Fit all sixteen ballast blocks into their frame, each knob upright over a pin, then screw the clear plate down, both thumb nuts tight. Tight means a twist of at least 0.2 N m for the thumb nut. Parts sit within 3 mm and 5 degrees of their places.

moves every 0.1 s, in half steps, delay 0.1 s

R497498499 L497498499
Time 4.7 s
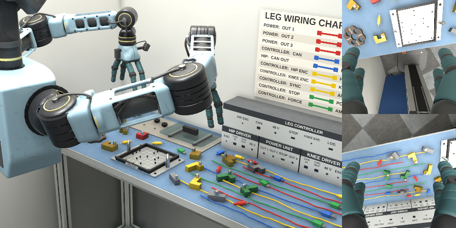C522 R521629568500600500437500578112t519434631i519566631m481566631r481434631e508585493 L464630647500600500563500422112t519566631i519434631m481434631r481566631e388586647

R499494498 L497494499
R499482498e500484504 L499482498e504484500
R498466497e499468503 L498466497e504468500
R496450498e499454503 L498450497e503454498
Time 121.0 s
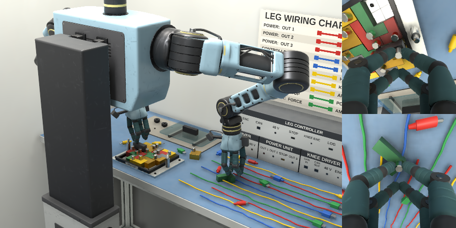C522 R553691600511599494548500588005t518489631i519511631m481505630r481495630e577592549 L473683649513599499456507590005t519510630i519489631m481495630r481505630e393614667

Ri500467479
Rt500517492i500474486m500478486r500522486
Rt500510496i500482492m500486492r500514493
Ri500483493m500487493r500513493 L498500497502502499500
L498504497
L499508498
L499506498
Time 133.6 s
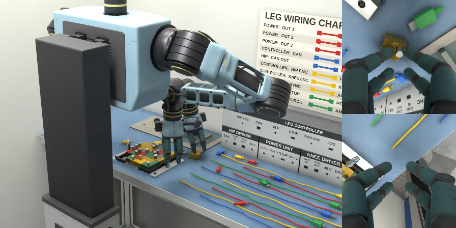C522 R502675592500600501512501401020t519482631i519518631m481518631r481482631e568612555 L526690645524597502491500600011t519513631i519487631m481487631r481513631e439626660

Lt500501500i500505500m500505500r500495500
L500504500500500500500i500501500m500505500r500495500
Lm500505500r500495500
Lt500498499i500502499m500501499r500499499
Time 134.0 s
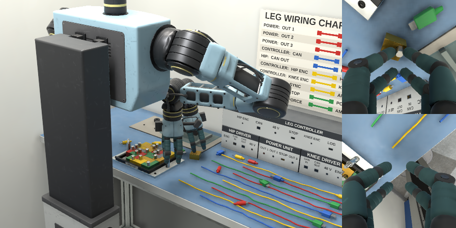C522 R502675592500600501512501401020t519482631i519518631m481518631r481482631e568612555 L526690645523597501491501600010t519515632i519488631m481493631r481508631e439626660

L498502501t500489496i500514494m500512494r500488494
L498502501t500481491i500526486m500523485r500476485
Lt500477488i500533479m500530479r500470479
hold
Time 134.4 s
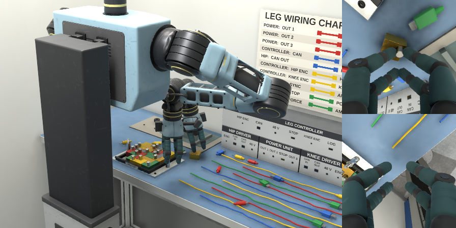C522 R502675593500600501512501401020t519482631i519518631m481518631r481482631e568612555 L526690645523597501491501600006t519511630i519490630m481495629r481505630e439626660

hold
Li500532480
hold
L500498500
L497494499
L496484498500504500500
L493470495500512500500t500484492i500525486m500521487r500478487
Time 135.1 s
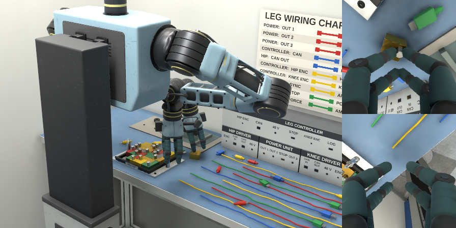C522 R502675593500600501512501401020t519482631i519518631m481518631r481482631e568612555 L526690645523597501492501600005t519511630i519490630m481495629r481505630e439626661

L481448490500532500500t500490496i500517492m500513493r500487493
L468432484500552500500t500491497i500516493m500512494r500488494
L451434480499576498500t500489495i500520490m500516491r500484491
L442448476499592498500t500486494i500523488m500519489r500481489e462460543
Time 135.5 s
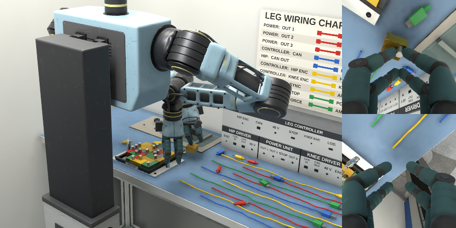C522 R502675593500600501512501401020t519482631i519518631m481518631r481482631e568612555 L521679642523597495520500598007t519512630i519489631m481495630r481505630e435622666

L434470473497600499500t500484492i500526485m500522486r500478486
L431486473498604501500t500482491i500529482m500525484r500475484
L429496474497604502500t500480490i500532480m500527482r500473482
L429498474497604502500t500479489i500533478m500528480r500472480
